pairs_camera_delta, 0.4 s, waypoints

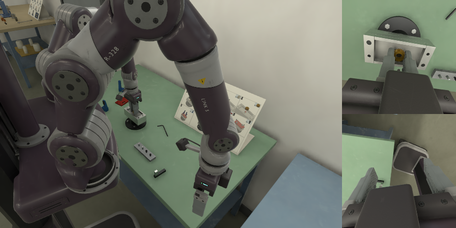R 93 213 569, -4 79 62, -47 53 -71, 94. L -200 -20 1165, 0 78 62, 68 45 -57, 20. Base. Camera 1602, 3 -79 -62

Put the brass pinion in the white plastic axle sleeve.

R: position x=+0 y=+0 z=+0 | L: position x=-1 y=+0 z=+1 rotation rx=+1.8 ry=+0.6 rz=-0.7 grip=-20 | base forward=+0 left=+0 turn_left=+0.0
